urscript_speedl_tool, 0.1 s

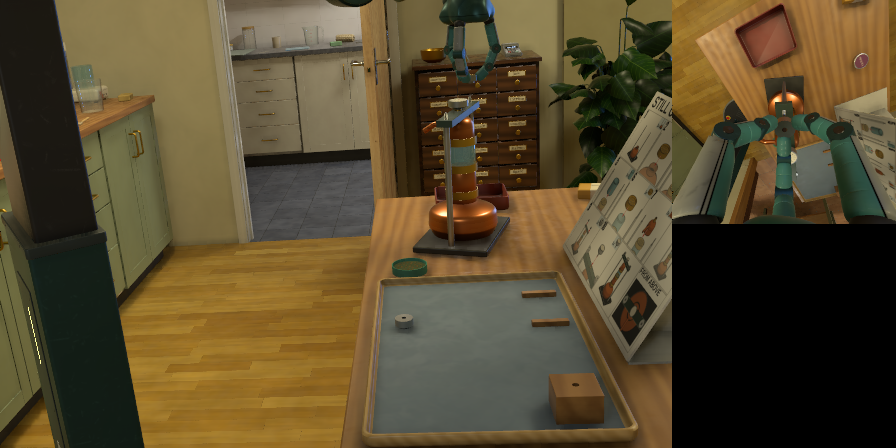R 232 188 1448, 0 100 0, 52 0 -85, 19, tips 0 -18 153, 16 10 152, -15 9 152. Base. Camera 484, -3 30 95, 100 9 0

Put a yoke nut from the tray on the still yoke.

speedl(in_tool([0.001, 0.001, 0.013, 0.00, 0.00, 0.00]), a=5)
rq_move(247)
set_thumb([0.000, 0.000, 0.000])
set_index([0.000, 0.000, 0.000])
set_middle([0.000, 0.000, 0.000])
set_base([0.000, 0.000, 0.00])
